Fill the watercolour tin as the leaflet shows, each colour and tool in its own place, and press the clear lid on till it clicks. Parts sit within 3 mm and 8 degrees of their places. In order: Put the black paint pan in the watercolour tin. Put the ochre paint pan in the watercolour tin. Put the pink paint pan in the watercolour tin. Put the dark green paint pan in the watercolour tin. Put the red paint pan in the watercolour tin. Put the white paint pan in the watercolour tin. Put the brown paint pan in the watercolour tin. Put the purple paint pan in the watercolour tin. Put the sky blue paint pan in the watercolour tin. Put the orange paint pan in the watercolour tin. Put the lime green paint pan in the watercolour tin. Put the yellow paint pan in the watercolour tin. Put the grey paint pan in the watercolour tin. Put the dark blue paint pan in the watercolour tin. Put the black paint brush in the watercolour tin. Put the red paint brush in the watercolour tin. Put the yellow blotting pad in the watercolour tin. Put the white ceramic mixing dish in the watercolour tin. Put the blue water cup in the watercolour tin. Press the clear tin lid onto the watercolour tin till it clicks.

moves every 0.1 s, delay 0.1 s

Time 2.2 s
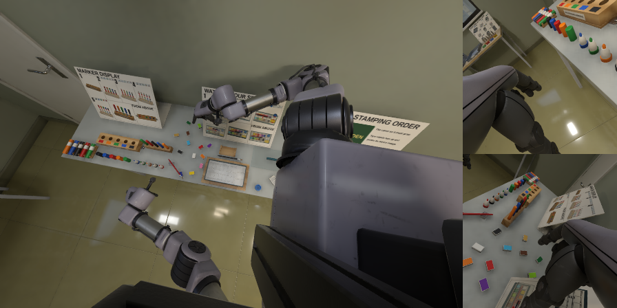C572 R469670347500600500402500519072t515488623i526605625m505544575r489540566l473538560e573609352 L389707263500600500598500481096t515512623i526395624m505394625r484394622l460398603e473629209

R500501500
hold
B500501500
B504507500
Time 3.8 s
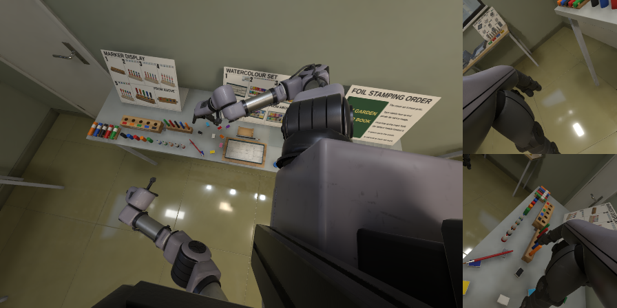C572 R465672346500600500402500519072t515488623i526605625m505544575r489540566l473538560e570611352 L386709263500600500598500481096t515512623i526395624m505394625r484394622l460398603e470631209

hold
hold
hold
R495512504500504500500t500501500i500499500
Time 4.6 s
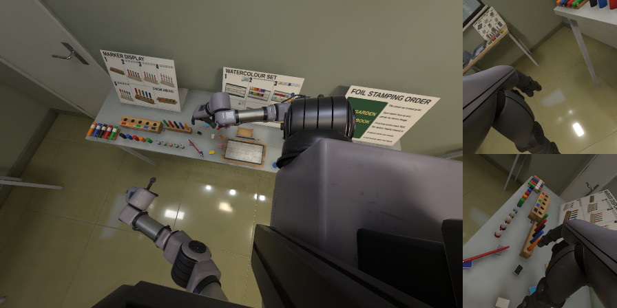C572 R460684349500600499405500530063t515494624i525599626m505544575r489540566l473538560e566631336 L386709262500600500598500481096t515512623i526395624m505394625r484394622l460398603e470631209

R481545509501512500500t500511500i499490500
R481545509501513500500t500511500i499490500
R481544510501513500500t500511500i499490500
R484537508501511500500t500511500i499489500
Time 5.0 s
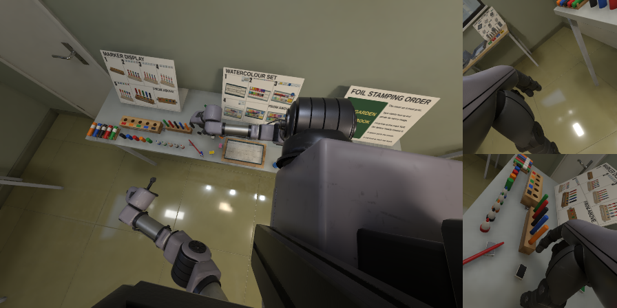C572 R452703353501600499412501548042t515507624i524585626m505544575r489540566l473538560e552646317 L386709262500600500598500481096t515512623i526395624m505394625r484394622l460398603e470631209

R488528506501508501500t500505500i500493500
R493517504t500504500m500500499r500500499l500500499
Rt500497500i500498500r500501500l500500499
Rt500501500i500497500l500499500
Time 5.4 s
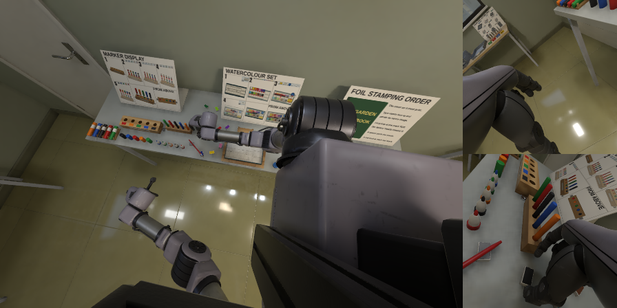C572 R447713355500600500417500556030t515515624i523577626m505544574r489540566l473538559e542650311 L386709262500600500598500481096t515512623i526395624m505394625r484394622l460398603e470631209

Rt500504500i500495500r500500501l500500501
R500500500500501500500
Rt500505500
Rt500501500i500498500
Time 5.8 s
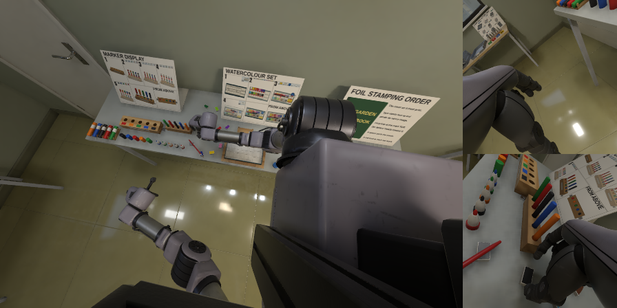C572 R447713355500600500417500556025t515518624i523572626m505544574r489540566l473538560e542650311 L386709262500600500598500481096t515512623i526395624m505394625r484394622l460398603e470631209

Rt500505500i500494499m500500499r500500499l500500499
Rt500502500i500500499m500500501
Ri500502500m500500501
hold
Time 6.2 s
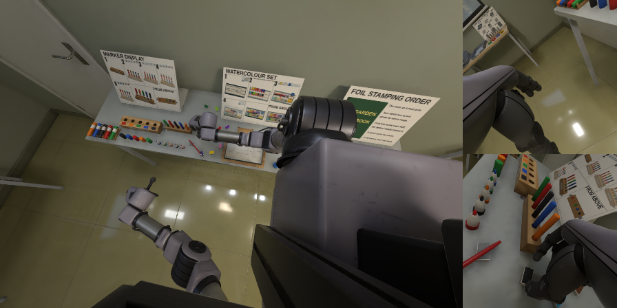C572 R447713355500600500417500556020t515521624i522569625m505544574r489540566l473538559e541650310 L386709262500600500598500481096t515512623i526395624m505394625r484394622l460398603e470631209

Rr500500501
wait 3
R500500501
hold
hold
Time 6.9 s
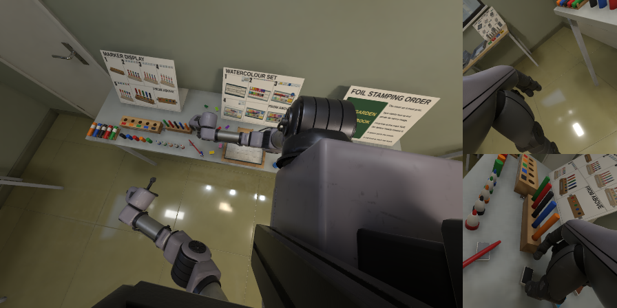C572 R447713355500600500417500556021t515521624i523572626m505544574r489540566l473538559e541650311 L386709262500600500598500481096t515512623i526395624m505394625r484394622l460398603e470631209

hold
R502508500500499500500t499498500i500502500
R502516501500498500500
R502517500t500498500i500502500
R500512500
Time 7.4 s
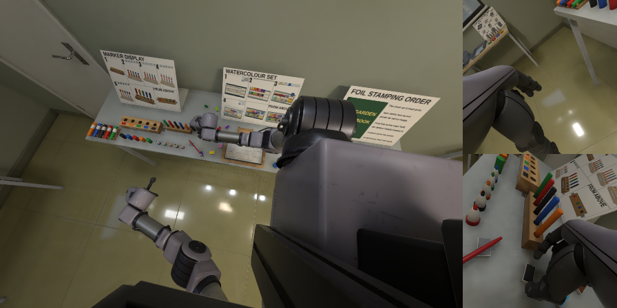C572 R448716356500600500417500555023t515520624i523573626m505544574r489540566l473538559e541650310 L386709262500600500598500481096t515512623i526395624m505394625r484394622l460398603e470631209

R500507500
Rt500502500i500498500
R501501500t500506500i500494500
Rt500509500i499491500
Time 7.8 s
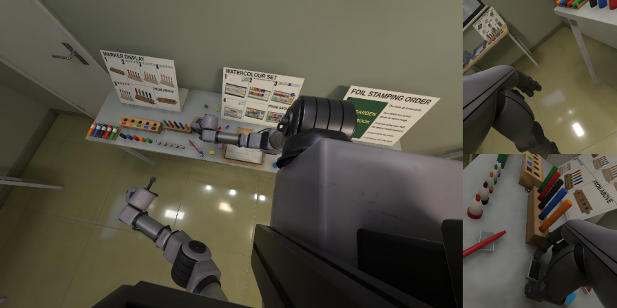C572 R448720356500600500416500555024t515519624i523573626m505544574r489540566l473538559e540650310 L386709262500600500598500481096t515512623i526395624m505394625r484394622l460398603e470631209

Rt500505500i500495500
Rt500504500i500494500
Rt500503499i499495499m500500499r500500499
Rt501508498i499491497m500500497r500500497l500500498
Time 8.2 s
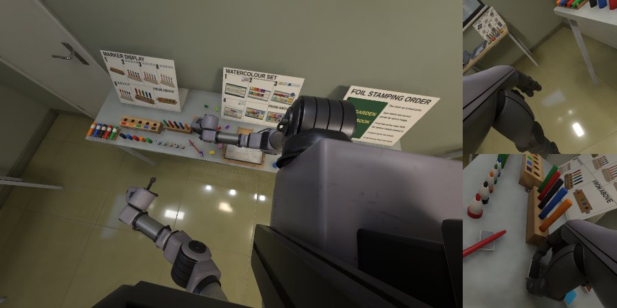C572 R448720356500600500416500555015t515525625i522567626m505544574r489540566l473538559e540650309 L386709262500600500598500481096t515512623i526395624m505394625r484394622l460398603e470631209

Rt501513497i499488496
R500498500m500500497r500500497l500500497
R505487498500504500500t502514497i499488497m500500497r500500497
R512476494499509500500m500500497r500500497l500500498
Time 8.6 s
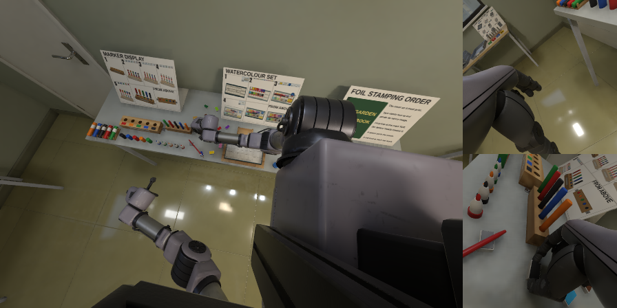C572 R448720356500600500416500555013t514526624i522565625m505544571r489540563l473538557e540650309 L386709262500600500598500481096t515512623i526395624m505394625r484394622l460398603e470631209

R527479486497515500500t503513497i499487496m500500497r500500497l500500498
R540488480496520500500
R546497476496522500500m500500497r500501497l500501498
R548500475496523500500
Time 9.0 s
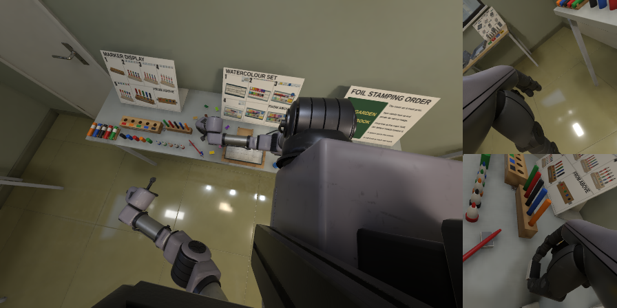C572 R459712350499600497429502571013t514526624i522565626m505544568r489540560l473538554e552650307 L386709262500600500598500481096t515512623i526395624m505394625r484394622l460398603e470631209

R547501475496522501500m500500497r500501498l500501498
R548501475495522501500
R547501475496522501500m500501498r500501499l500501499
R548501475496523501500
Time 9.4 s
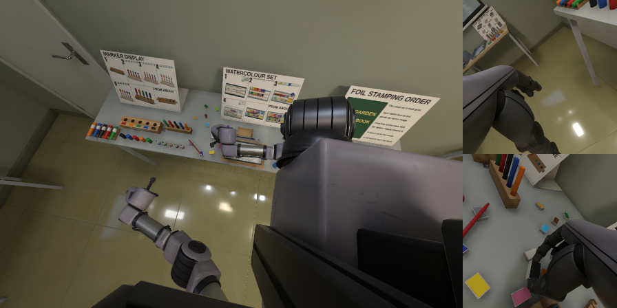C572 R479711339496600491456506590013t514526624i522565626m505544564r488541557l473539552e569647296 L386709262500600500598500481096t515512623i526395624m505394625r484394622l460398603e469631209

R548501475496522502500
R548501476497522503500
R549501475497523502500
R548501474497523502500
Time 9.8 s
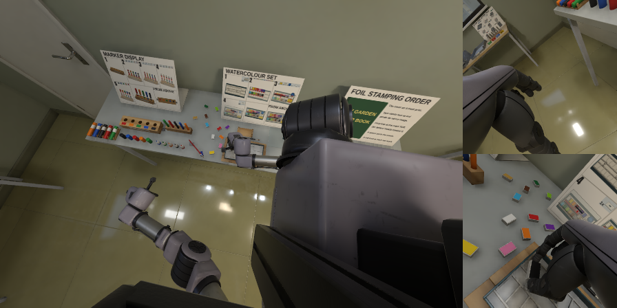C572 R500711329489599489488510599014t514526624i522565626m505545563r488542556l472539552e583641284 L386709263500600500598500481096t515512623i526395624m505394625r484394622l460398603e470631209

R547501475497522503500t504513497r500501499l500501499
R547502475498521503500
R538505480499518503500
R528508485499514502500
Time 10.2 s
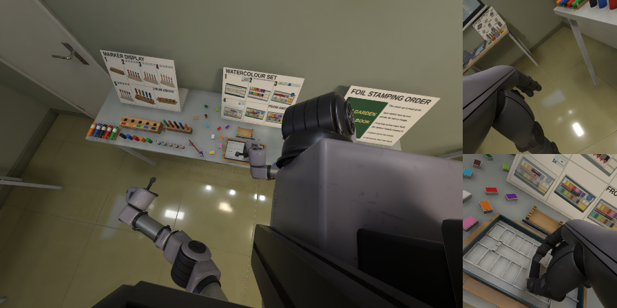C572 R520712318481598490521514597014t515526624i522565626m505545563r488543556l472540551e594631269 L386709262500600500598500481096t515512623i526395624m505394625r484394622l460398603e469631209

R515506492499508501500
R506503497
hold
hold
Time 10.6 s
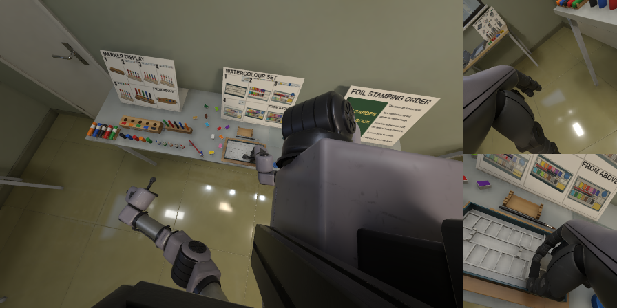C572 R528714314478597492534515593014t515526625i522565626m505545563r488543556l472540551e597627264 L386709262500600500598500481096t515512623i526395624m505394625r484394622l460398603e470631209

R499500503
R498500505499500500500
R498504503
R499508501
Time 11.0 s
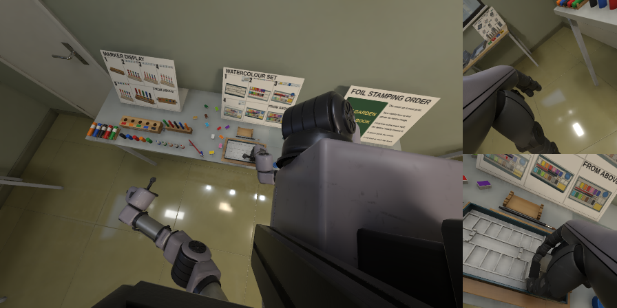C572 R528714315478597492534516593014t515526625i522565626m505545563r488543556l472540551e597628266 L386709262500600500598500481096t515512623i526395624m505394625r484394622l460398603e470631209

R500508500
R500505500
R501502501
R502501501501500497500
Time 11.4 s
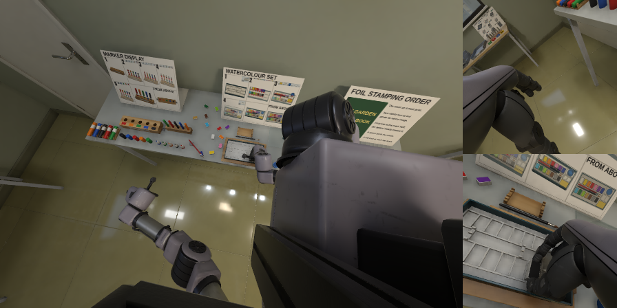C572 R527717315478597491534516593014t515526625i522565626m505545563r488543556l472540551e596629267 L386709263500600500598500481096t515512623i526395624m505394625r484394622l460398603e470631209

R500501501503499489500
R496501499503499484500t501510497i499491497
R497501499502499488500t500504499i500497499
R499500500t501500500i500501500
